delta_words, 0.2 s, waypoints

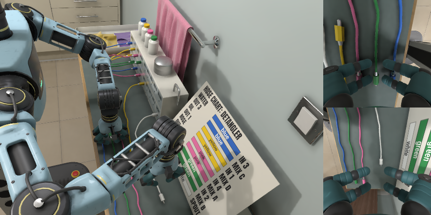R 65 679 385, 0 100 0, 94 0 34, 24, tips 19 -20 109, 19 20 109, -19 20 109, -19 -20 109. L -117 793 605, 1 100 -2, -95 0 -32, 18, tips 19 17 109, 19 -17 109, -19 -17 109, -19 17 109. Base. Camera 1590, 7 69 72, 99 -10 0

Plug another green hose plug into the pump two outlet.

R right 0t500500500i500501499m500500500r500499499 L down 7 tipaway 0 open 1t500500500i500500500m500500500r500500500
